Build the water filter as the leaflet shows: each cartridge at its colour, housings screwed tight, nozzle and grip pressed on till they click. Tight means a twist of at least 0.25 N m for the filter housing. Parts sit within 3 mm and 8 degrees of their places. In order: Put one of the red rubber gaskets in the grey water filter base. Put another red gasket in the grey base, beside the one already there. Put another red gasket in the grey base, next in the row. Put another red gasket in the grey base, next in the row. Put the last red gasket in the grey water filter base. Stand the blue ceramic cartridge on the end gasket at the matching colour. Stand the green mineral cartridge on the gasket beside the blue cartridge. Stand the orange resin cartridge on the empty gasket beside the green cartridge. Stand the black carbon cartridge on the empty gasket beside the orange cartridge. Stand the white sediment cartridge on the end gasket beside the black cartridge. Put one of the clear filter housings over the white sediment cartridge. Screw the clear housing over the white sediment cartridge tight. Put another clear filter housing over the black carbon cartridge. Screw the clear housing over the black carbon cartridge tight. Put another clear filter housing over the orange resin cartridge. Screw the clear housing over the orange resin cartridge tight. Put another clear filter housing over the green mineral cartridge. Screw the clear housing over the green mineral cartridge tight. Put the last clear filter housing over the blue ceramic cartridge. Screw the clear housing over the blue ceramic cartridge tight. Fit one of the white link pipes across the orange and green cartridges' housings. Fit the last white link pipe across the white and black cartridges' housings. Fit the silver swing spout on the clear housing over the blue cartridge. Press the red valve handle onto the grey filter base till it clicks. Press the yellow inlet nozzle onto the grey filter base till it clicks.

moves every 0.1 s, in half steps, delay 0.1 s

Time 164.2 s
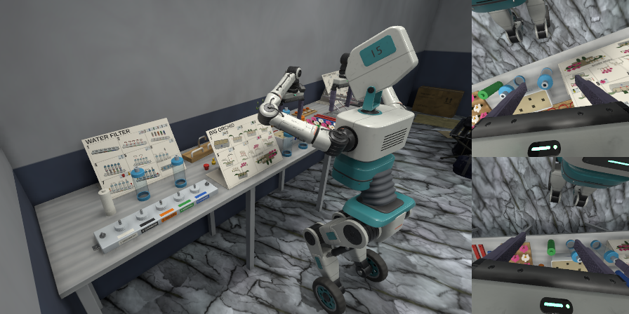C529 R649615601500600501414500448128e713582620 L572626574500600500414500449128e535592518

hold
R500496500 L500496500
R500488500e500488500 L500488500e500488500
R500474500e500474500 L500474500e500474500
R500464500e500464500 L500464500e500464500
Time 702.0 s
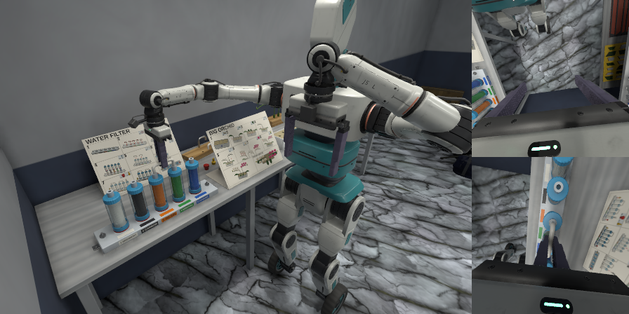C529 R426625463500600500432500574011e469567525 L548586394500600500566500425128e610551368

hold
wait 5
R498510502502500500525
R498504502
R500502502
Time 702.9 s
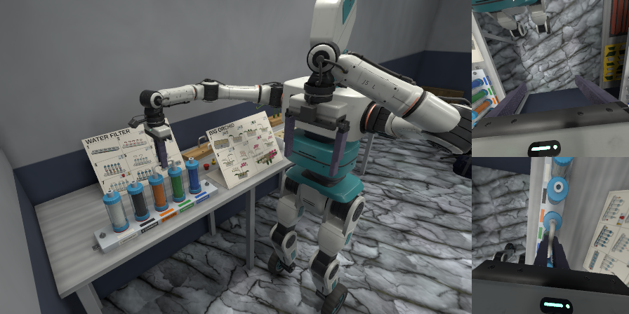C529 R425625463500600500432500574013e469567525 L548586394500600500566500425128e610551368

hold
hold
R500498498
hold
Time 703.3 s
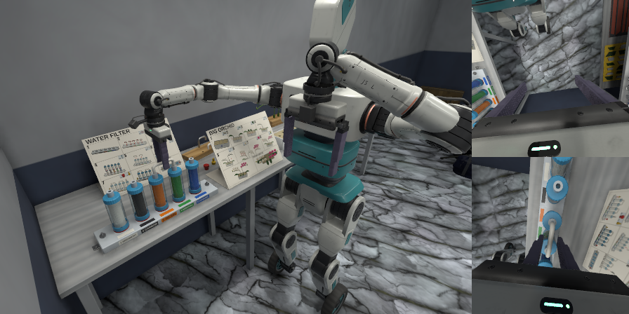C529 R426625464500600501433500574036e469567525 L548586394500600500566500425128e610551368

hold
hold
R500478500
R499456504
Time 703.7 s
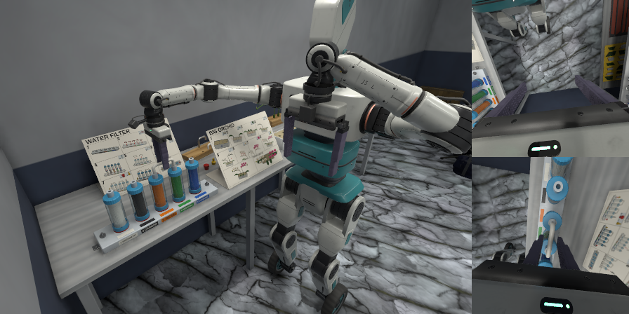C529 R425624463500600501432500574036e469566524 L548586394500600500566500425128e610551368

R497454523
R494468547
R489484572e499490561
R486498584500498498500
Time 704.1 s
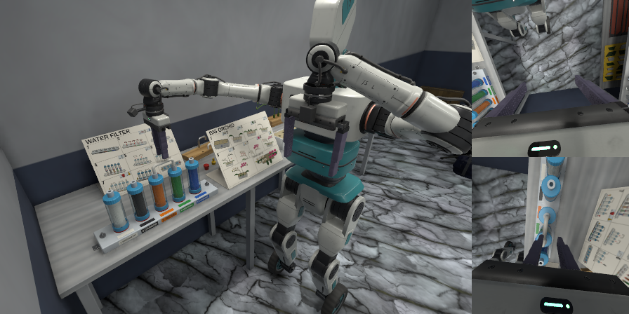C529 R424616473500600501432499574036e469563532 L548586394500600500566500425128e610551368

R485502589
R487504590
R489504590500498500500
R489506590
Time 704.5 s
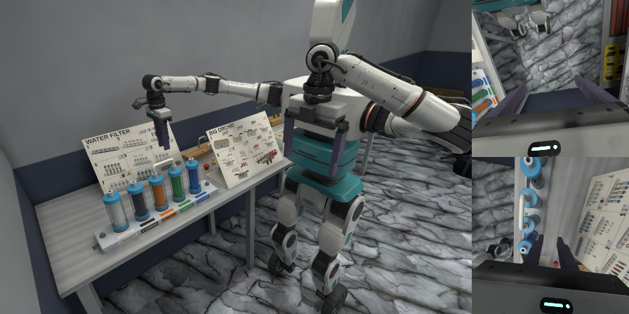C529 R421617493500600500431500573036e471564548 L548586394500600500566500425128e610550368

R493508590
R497508589
R503510588500498500500
R507512588500496500500
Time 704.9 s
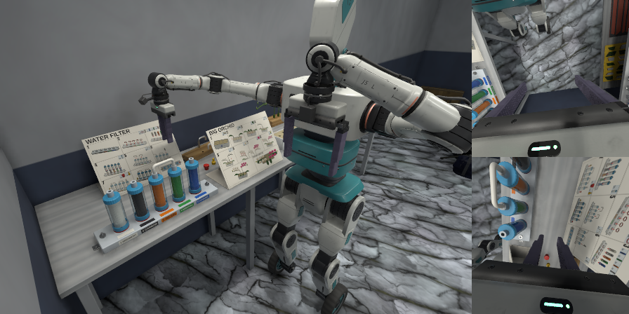C529 R420619513500600500431500572036e476567563 L548586394500600500566500425128e610550368

R513516587
R519518586502498498500
R524520584502498498500
R528522581500498500500
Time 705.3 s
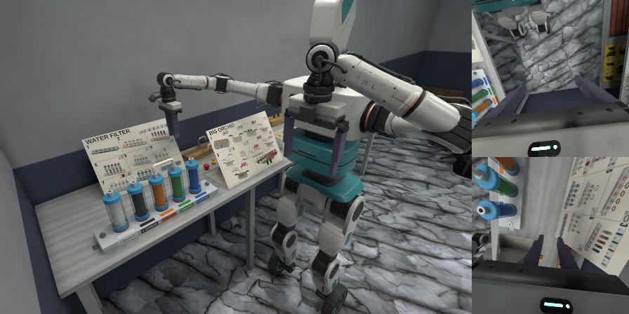C529 R424622532501600500429500571036e484571576 L548586394500600500566500425128e610550368

R532524581500498500500
R534522580
R534522578502496498500e550522548
R534524578e550522544
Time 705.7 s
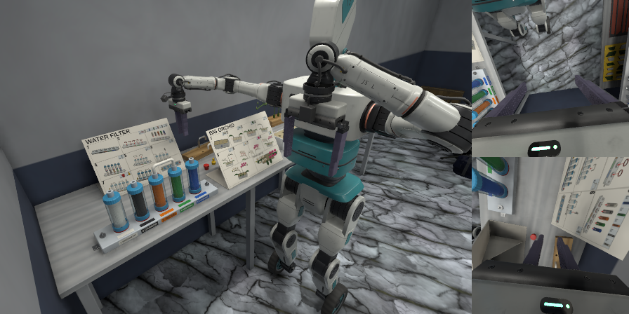C529 R432628550500600500428500569036e495575589 L548586394500600500566500425128e610551368

R532524581500498500500e555520540
R534522580500498500500e557520539
R538522578500496500500e557522533
R540522578e558518531
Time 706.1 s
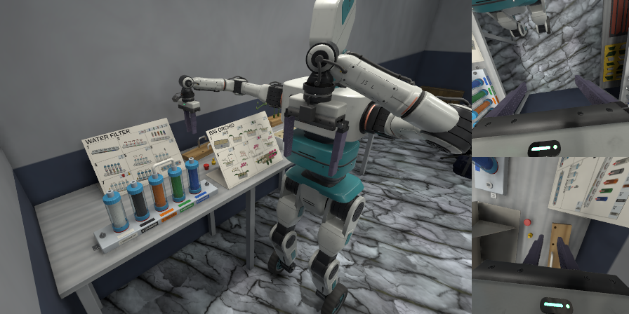C529 R440633568500600500426500567036e508580598 L548586394500600500566500425128e610551368

R542524575500498498500e560512529
R546524577502498498500e560514525
R549522572e563514522
R551522570500498500500e565512520
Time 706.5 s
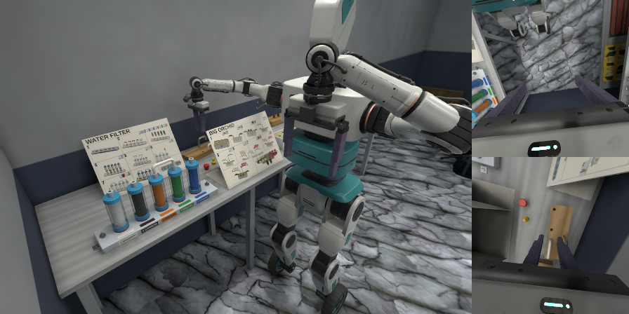C529 R450638585501600500425500566036e522583604 L548586394500600500566500425128e610551368

R551522570500498500500e562512516
R546526563500498500500e556512511
R534538546e541510505
R522548528e527510503
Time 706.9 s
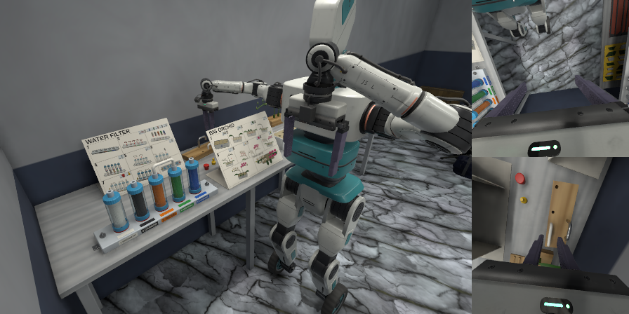C529 R459644598500600500424500565036e534586606 L548586394500600500566500425128e610550368

R510546513e512508501
R502536504e504508500
R500520498
R502508500
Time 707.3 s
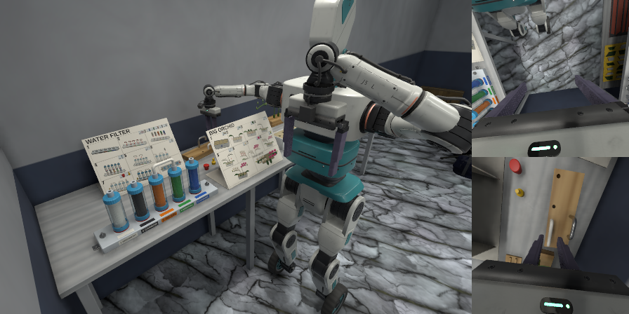C529 R461652600501600500424500565036e536587606 L548586394500600500566500425128e610551368

R500500500
hold
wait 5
R500516500500498500503
R500532500
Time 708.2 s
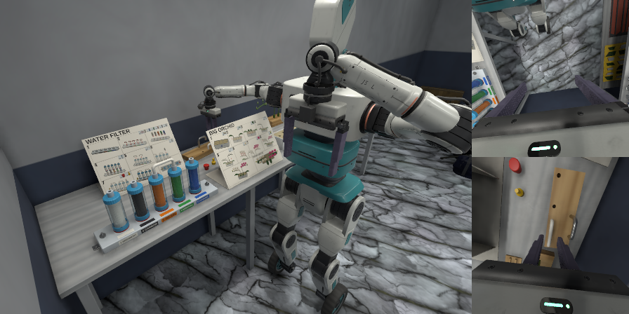C529 R461653600500600500424500565036e536587606 L548586394500600500566500425128e610551368

R500542502
R500546502e500512498
R500544500500500500495e498514496
R500540498e498510498
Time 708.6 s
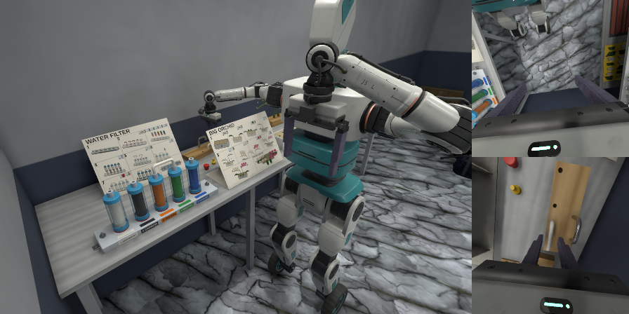C529 R461663600501600500424500564039e536590606 L548586394500600500566500425128e610551368

R500532500e498506498
R500522500e500506498
R500510500
hold
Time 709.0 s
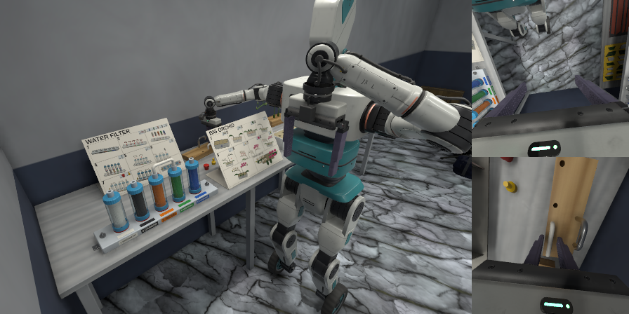C529 R461669600501600500424500564034e535591605 L548586394500600500566500425128e610551368

hold
hold
R500500500500500500495
hold
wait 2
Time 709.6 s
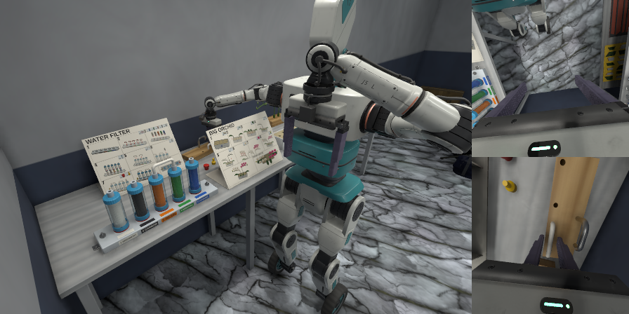C529 R461669600501600500424500564029e535591605 L548586394500600500566500425128e610551368

R500500500500500500495
hold
R500500500500500500495
hold
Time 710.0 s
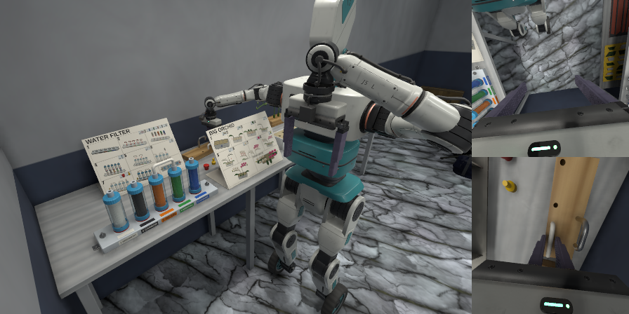C529 R461669600501600500424500564019e535591605 L548586394500600500566500425128e610551368

R500500500500500500495
hold
R500500500500500500496
hold
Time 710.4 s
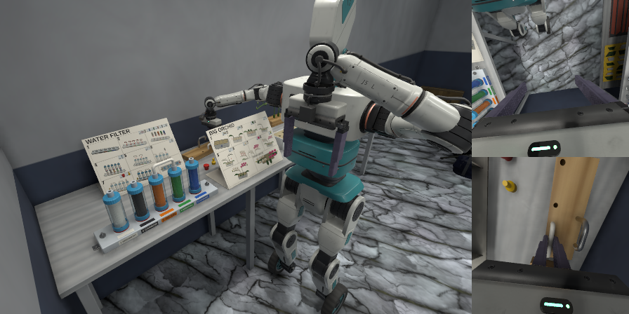C529 R461669600501600500424500564012e535591605 L548586394500600500566500425128e610551368

R500500500500500500497
hold
R500500500500500500497
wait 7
R500488500
R500476500
R500466500
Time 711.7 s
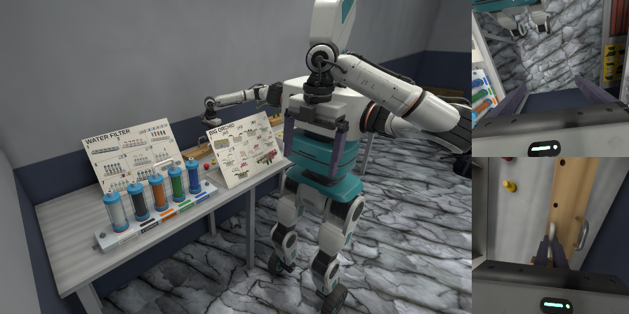C529 R461667600501600500424500564011e536590606 L548586394500600500566500425128e610551368

R500458498e502494502
R500448498e502494502
R498442496e498490502
R490438485e486486500
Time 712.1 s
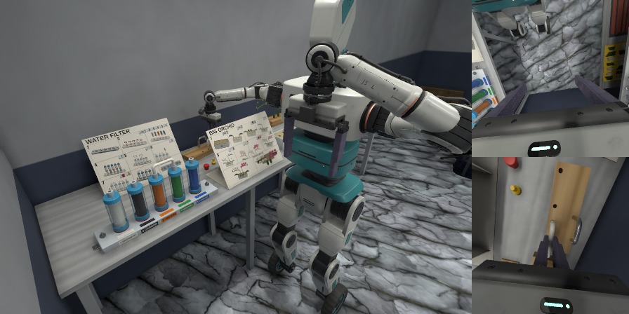C529 R461657600500600500424500565011e536588606 L548586394500600500566500425128e610551368

R478440468e471486497
R467450448500502500500e457488495
R459460432500504500500e446490491
R455464429500504500500e438488486
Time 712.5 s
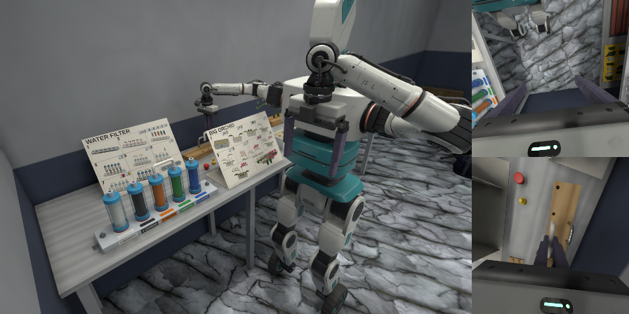C529 R455645591500600500424500565011e527585605 L548586394500600500566500425128e610551368

R455466429500504500500e435484482
R457466429500504500500e435484478
R455462427500504500500e434484474
R456464425
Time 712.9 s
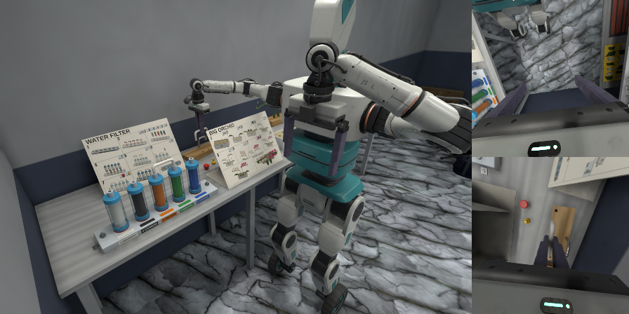C529 R445636575501600501426500568011e513582600 L548586394500600500566500425128e610551368

R458466425500502500500
R458466425500504500500
R460468422
R464470420498502500500
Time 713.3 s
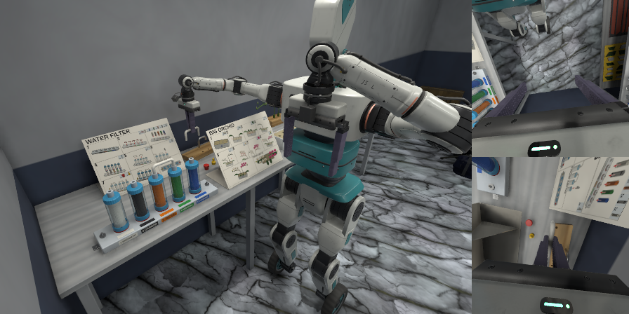C529 R436629558501600501428500569011e499577592 L548586394500600500566500425128e610551368

R466470418498504502500
R468472417
R468474417500502500500
R468474417500502500500
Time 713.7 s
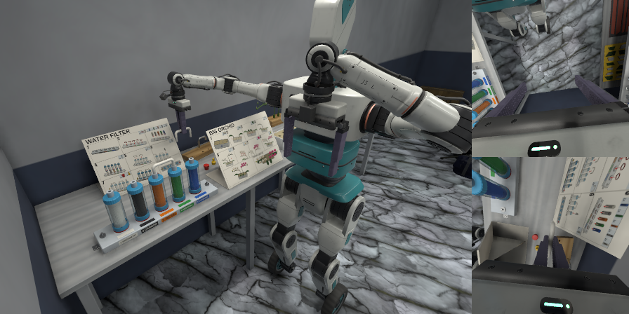C529 R428622539501600500430500571011e487572580 L548586394500600500566500425128e610551368

R472474417500502502500
R478476416500502502500e462474438
R479478412
R483480409498502500500
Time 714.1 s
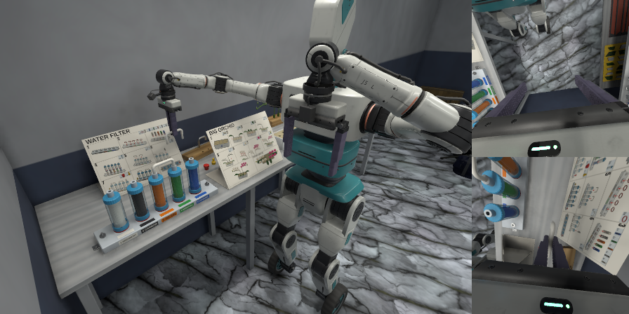C529 R422617521501600501431500572011e477567566 L548586394500600500566500425128e610551368

R491488408498502500500
R497492410500502502500
R501494411
R504498417
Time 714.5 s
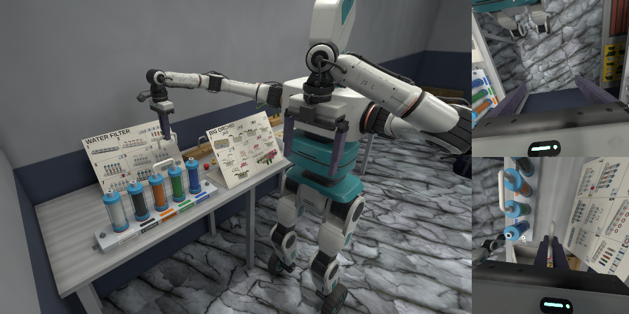C529 R420614500501600501432500573011e472563550 L548586394500600500566500425128e610551368

R505500423
R506500431498502500500
R507500439
R504500449
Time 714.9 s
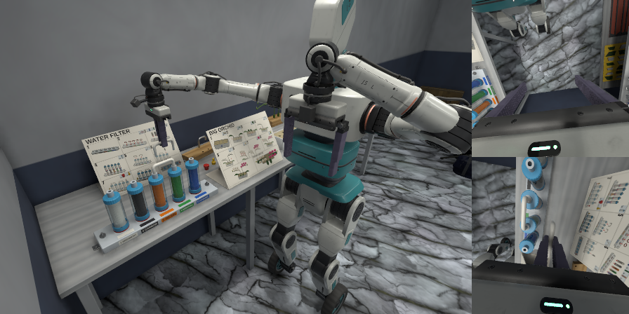C529 R422614484501600500433500574011e470562538 L548586394500600500566500425128e610551368

R503500459
R503500477
hold
hold
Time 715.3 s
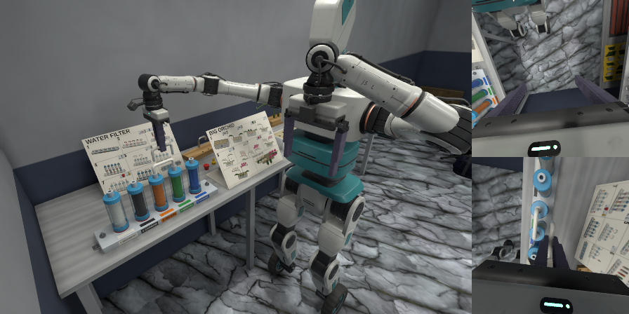C529 R422614476501600500433500574011e470562534 L548586394500600500566500425128e610551368

hold
B501500500
B508500500
B521500500
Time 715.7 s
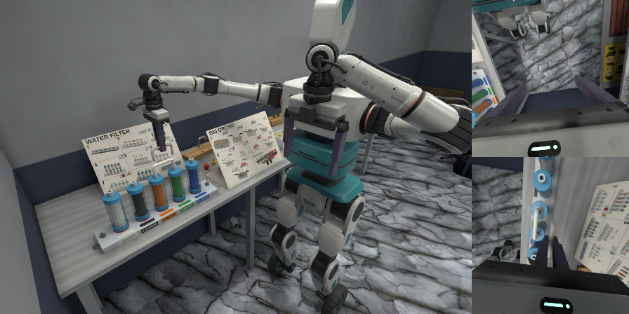C529 R422614476500600500433500574011e469562533 L547586394500600500566500425128e609551367

B535500500
B546500500
B554500500
R498500500502500500500 B558500500
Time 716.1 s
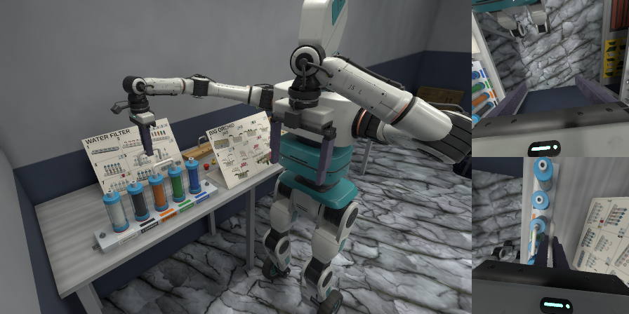C529 R407614463500600500433500574011e454562521 L533586381500600500566500425128e595551355

B558500500
B553500500
R502500500 B545500500
B535500500
